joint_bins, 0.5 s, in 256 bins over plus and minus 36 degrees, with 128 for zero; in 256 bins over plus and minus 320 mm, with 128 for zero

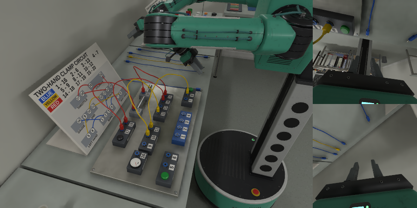R joints 85 24 -93 96 34 -76 -71, 736 -50 224, 77 -2 -63, 30 90 33, 39. L joints 94 19 -116 106 132 -73 71, 350 27 127, -69 -1 -72, 2 -100 0, 35. Torso joints 660. Base. Camera 281 974 684, 23 -73 -65, -95 -30 -1

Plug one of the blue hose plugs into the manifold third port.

140 116 111 106 129 154 66 91 101 124 124 103 135 118 111 93 128 128 128 128
